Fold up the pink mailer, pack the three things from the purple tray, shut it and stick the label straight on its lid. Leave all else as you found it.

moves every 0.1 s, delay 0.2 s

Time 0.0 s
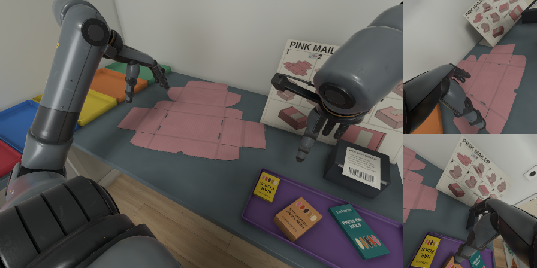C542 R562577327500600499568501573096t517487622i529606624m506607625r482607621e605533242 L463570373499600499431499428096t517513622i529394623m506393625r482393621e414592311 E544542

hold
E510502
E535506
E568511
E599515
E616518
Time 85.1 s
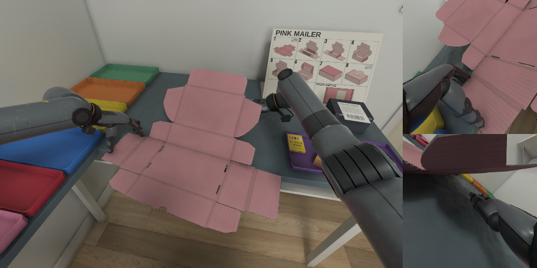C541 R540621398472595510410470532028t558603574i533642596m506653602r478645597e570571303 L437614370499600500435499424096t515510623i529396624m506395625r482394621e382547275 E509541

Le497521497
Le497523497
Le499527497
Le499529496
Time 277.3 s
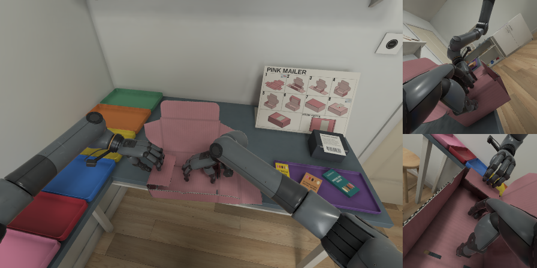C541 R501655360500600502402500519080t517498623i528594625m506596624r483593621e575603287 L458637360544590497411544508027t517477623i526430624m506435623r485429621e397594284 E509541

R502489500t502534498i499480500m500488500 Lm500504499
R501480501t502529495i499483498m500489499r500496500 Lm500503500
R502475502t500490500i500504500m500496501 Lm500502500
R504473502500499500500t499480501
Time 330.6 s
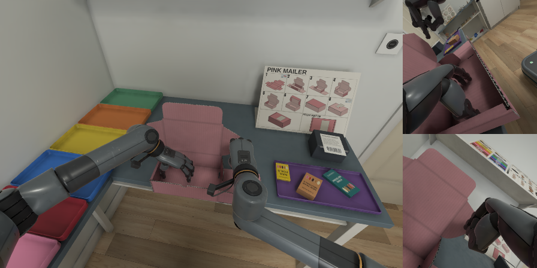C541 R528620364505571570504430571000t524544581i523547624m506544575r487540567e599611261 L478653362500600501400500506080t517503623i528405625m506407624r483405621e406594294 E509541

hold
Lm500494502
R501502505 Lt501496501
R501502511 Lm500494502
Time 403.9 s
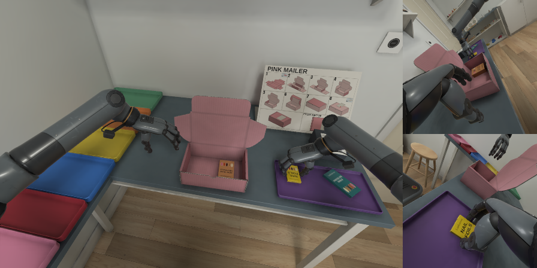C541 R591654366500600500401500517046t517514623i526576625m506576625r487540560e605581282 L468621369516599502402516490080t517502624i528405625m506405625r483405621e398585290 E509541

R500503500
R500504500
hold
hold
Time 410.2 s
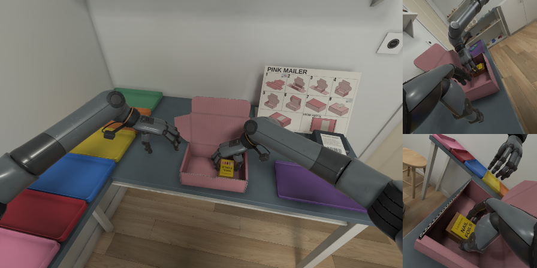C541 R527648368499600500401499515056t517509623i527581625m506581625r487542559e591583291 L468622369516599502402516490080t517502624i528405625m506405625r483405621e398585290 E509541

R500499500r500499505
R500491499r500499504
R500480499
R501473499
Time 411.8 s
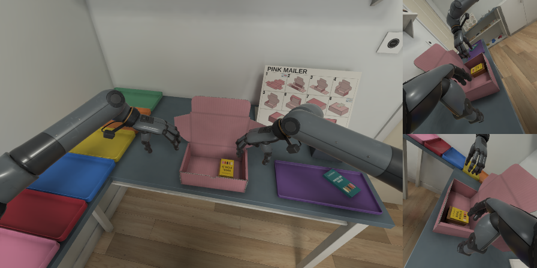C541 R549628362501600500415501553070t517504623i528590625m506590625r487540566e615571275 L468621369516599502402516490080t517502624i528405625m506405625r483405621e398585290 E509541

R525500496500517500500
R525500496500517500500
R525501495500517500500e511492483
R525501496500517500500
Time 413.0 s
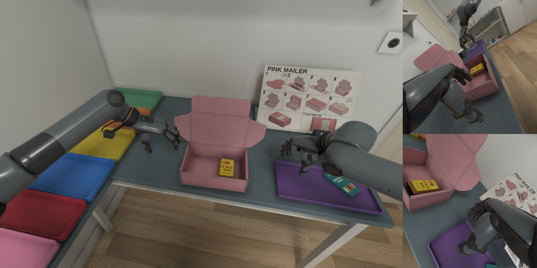C541 R584629357501600499484501599070t517504623i528590625m506590625r487540566e627566253 L468621369516599502402516490080t517502624i528405625m506405625r483405621e398585290 E509541

R526503497500518500500
R525503497500518500500
R524503497500518500500
R524504497500517499500
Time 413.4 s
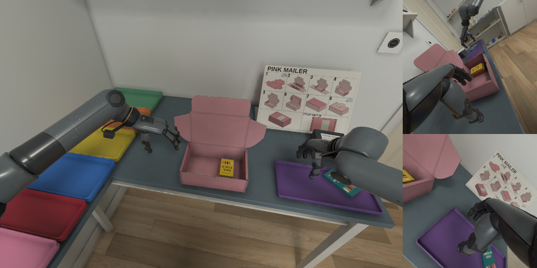C541 R593630356500600499509501600070t517504623i528590625m506590625r487540566e628567250 L468621369516599502402516490080t517502624i528405625m506405625r483405621e398585290 E509541

R523504498500517499500
R521504499500517500500e500500500
R520503500500516500500
R519503500500516499500
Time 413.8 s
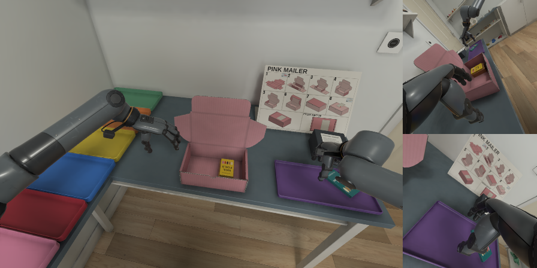C541 R603632355500600499535501594070t517504623i528590625m506590625r487540566e628567248 L468621369516599502402516490080t517502624i528405625m506405625r483405621e398585290 E509541

R518505500500516499500
R518505500500516500500
R518504500500515500500
R517505501500514500500
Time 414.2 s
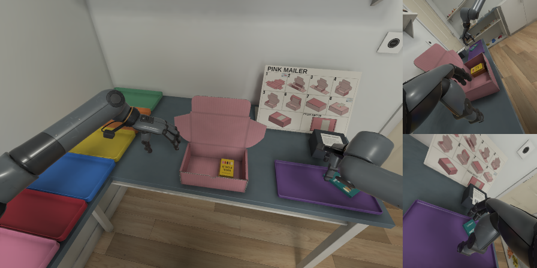C541 R612634355500600499557501582070t517504623i528590625m506590625r487540566e628569250 L468621369516599502402516490080t517502624i528405625m506405625r483405621e398585290 E509541

R516506501500514500500
R516507500500514500500
R517507500500514499500
R519510499500512499500
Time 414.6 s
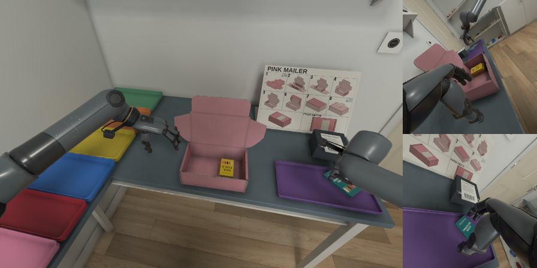C541 R619637356499600499573501568070t517504623i528590625m506590625r487540566e627572252 L468621369516599502402516490080t517502624i528405625m506405625r483405621e398585290 E509541

R520513498500511499500
R521517497500510499500
R521520497501509499500
R514515498501506499500
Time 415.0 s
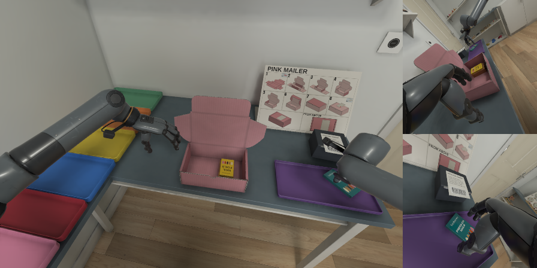C541 R628642355500600499584500554070t517504623i528590625m506590625r487540566e625576253 L468621369516599502402516490080t517502624i528405625m506405625r483405621e398585290 E509541

R505506498
R501500499
R500499500500500500500
hold
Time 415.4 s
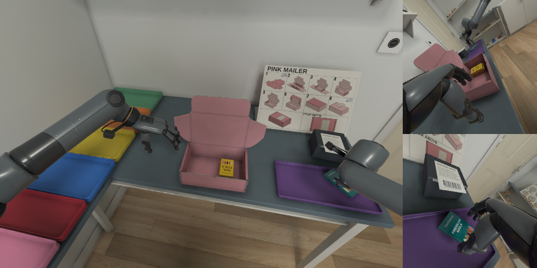C541 R632646355501600500587499550070t517504623i528590625m506590625r487540566e625578253 L468621369516599502402516490080t517502624i528405625m506405625r483405621e398585290 E509541

Rt500499500i500501500m500502500
R499504502t500498500i500502500
R498510504m500502500e496503507
R498513505
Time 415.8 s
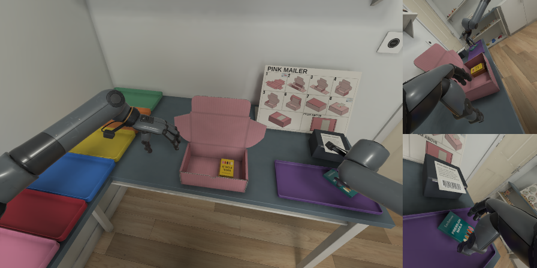C541 R632647355501600500587499550072t517503623i528591625m506591625r487540566e624578254 L468621369516599502402516490080t517502624i528405625m506405625r483405621e397585290 E509541

R499513503
R500511501500501500500
R500508500
R500505500
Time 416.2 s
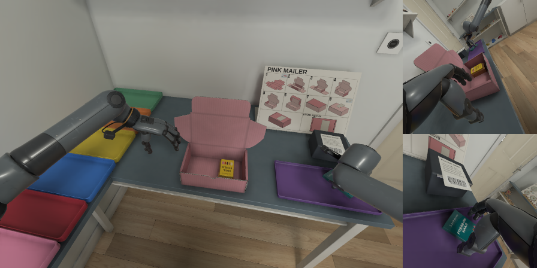C541 R631653357501600499587500549073t517502623i528592625m506592625r487540566e622581256 L468622369516599502402516490080t517502624i528405625m506405625r483405621e398585290 E509541

R500504500
R500503500
hold
hold
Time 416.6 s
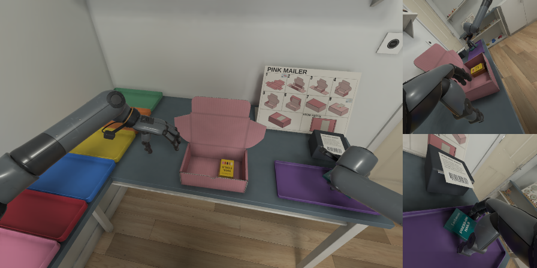C541 R631655357501600500587500549074t517502623i528592625m506592625r487540566e622582257 L468622369516599502402516490080t517502624i528405625m506405625r483405621e398585290 E509541

Rt500505500i500498500m500496500
Rt500506500i500497500m500495500
hold
Rt500506500i500497500m500495500
Rt500506500i500497500m500495500
Ri500497500m500495500
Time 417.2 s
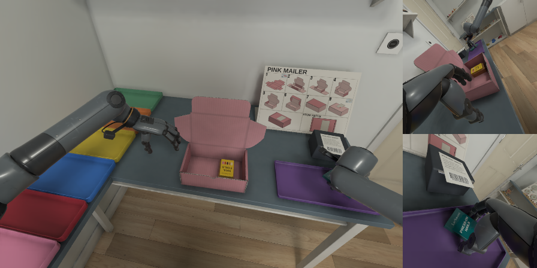C541 R631655357501600499587500549066t517506623i527589625m506587625r487540566e622582257 L468622369516599502402516490080t517502624i528405625m506405625r483405621e398585290 E509541

Rt500506500i500497500m500495500
Ri500497500m500495500
R501500500t500505500i500497500m500495500
R501499500t500500501i500496500m500501500
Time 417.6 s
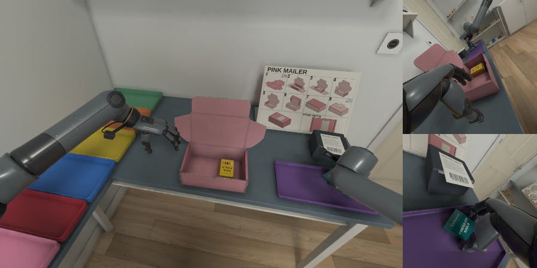C541 R631655357501600499587500549058t517509623i527585625m506582625r487540566e622582257 L468622369516599502402516490080t517502624i528405625m506405625r483405621e398585290 E509541

R500499500i500496500m500501500
Ri500496500
Rt500499500i500495500
Rt500503499i500499499m500498499
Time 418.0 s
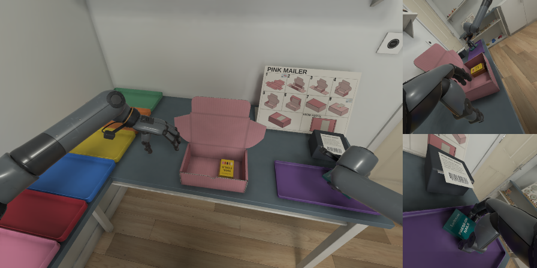C541 R631654357501600499587500549057t517509624i527581625m506582625r487540566e622582256 L468622369516599502402516490080t517502624i528405625m506405625r483405621e398585290 E509541

Rt501509499i500498499m500495499r500500498
Rt501515499i500496500m500493499r500500497
R500496500t501513499i500495500
R499486499t501514499i499492500m500492499r500500497
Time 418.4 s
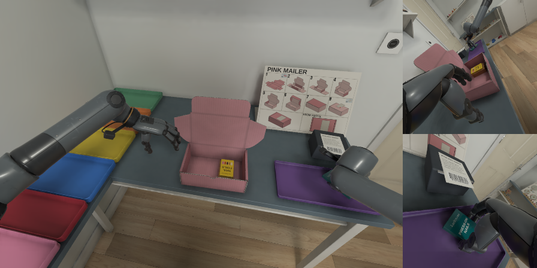C541 R631654357501600499587500549054t517510623i527581624m506581624r487540565e622582256 L468622369516599502402516490080t517502624i528405625m506405625r483405621e398585290 E509541

R497478498500499500500r500500497
R493476497500497500500
R489478497500496501500r500500497
R483480498499495501500
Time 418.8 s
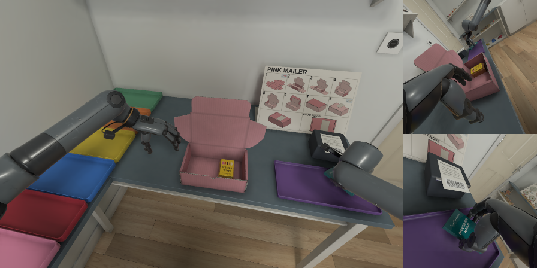C541 R630647356501600500586499551053t517511624i527580625m506580625r487540561e624579255 L468622369516599502402516490080t517502624i528405625m506405625r483405621e398585290 E509541

R477481499499494500500e504489499
R472482500500493500500r500501498
R469484501500493501500
R468486501499492501500
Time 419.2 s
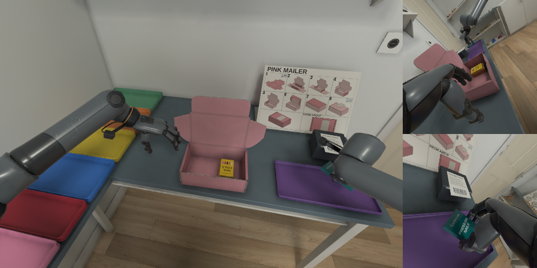C541 R620638355501600500581500558053t517511624i527580625m506580625r487540559e626574253 L468621369516599501402516490080t517502624i528405625m506405625r483405621e398585290 E509541

R468489502499490500500r500501499
R468490503500490500500
R467491503500490500500
R466492503500490501500
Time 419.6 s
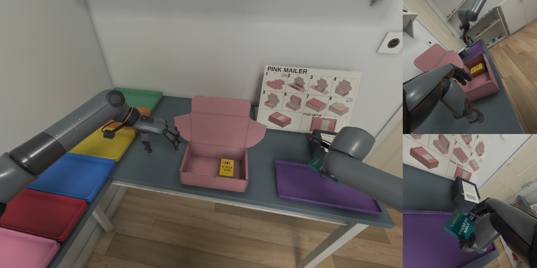C541 R606633356500600499573500569053t517511624i527580625m506580625r487542557e625574255 L468621369516599502402516490080t517502624i528405625m506405625r483405621e398585290 E509541

R465495504500489501500e496501510
R463496505500489500500e494501512
R462496504500489500500
R462497505500490501500
